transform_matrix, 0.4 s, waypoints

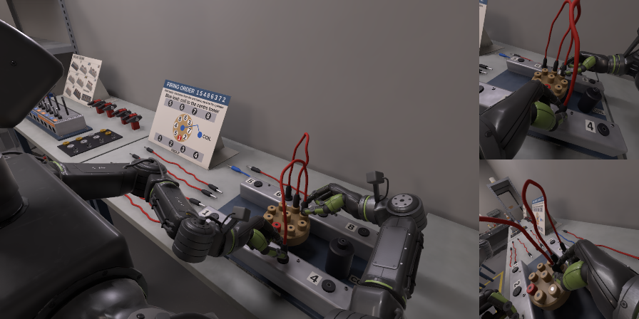R 554 -114 129, -51 70 -49, 80 60 3, 1, tips 14 37 123, 15 61 125, 7 45 62, -10 43 56, -22 42 51. L 417 -128 102, 38 -65 -65, -87 -49 -2, 2, tips 17 -36 124, 16 -60 125, 7 -45 63, -10 -44 56, -22 -42 51. Base. Camera 20 -356 602, 65 57 -50, 65 -76 -2
right matrix: -0.317 0.797 -0.515 0.554 0.372 0.604 0.705 -0.114 0.872 0.031 -0.488 0.129; gripper: 0.001; thumb: 0.014 0.037 0.123; index: 0.015 0.061 0.125; middle: 0.007 0.045 0.062; ring: -0.010 0.043 0.056; little: -0.022 0.042 0.051
left matrix: 0.306 -0.871 0.385 0.417 -0.580 -0.491 -0.650 -0.128 0.755 -0.024 -0.655 0.102; gripper: 0.002; thumb: 0.017 -0.036 0.124; index: 0.016 -0.060 0.125; middle: 0.007 -0.045 0.063; ring: -0.010 -0.044 0.056; little: -0.022 -0.042 0.051
base: 0.000 0.000 0.000

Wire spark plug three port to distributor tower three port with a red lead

right matrix: -0.319 0.796 -0.515 0.555 0.366 0.605 0.707 -0.113 0.874 0.037 -0.485 0.133; gripper: 0.000; thumb: 0.022 0.076 0.100; index: 0.024 0.021 0.101; ring: -0.010 0.044 0.056
left matrix: 0.309 -0.871 0.383 0.418 -0.586 -0.491 -0.645 -0.128 0.749 -0.025 -0.662 0.088; gripper: 0.000; thumb: 0.022 -0.077 0.100; index: 0.025 -0.019 0.099; ring: -0.010 -0.043 0.055; little: -0.021 -0.042 0.051
